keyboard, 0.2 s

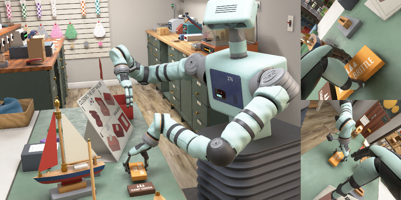R -107 418 1520, 0 100 1, 20 1 -98, 81, tips 13 -10 103, 18 89 104, 3 90 105. L -76 635 1342, 0 100 0, 99 0 14, 50, tips 13 -9 105, 17 -71 105, 3 -71 105. Base. Camera 664, -1 26 96, 100 4 0

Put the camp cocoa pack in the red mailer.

R> d5 f15 s37 L> r44 s1 e1 x15 index 0 1 -1 middle 0 1 0
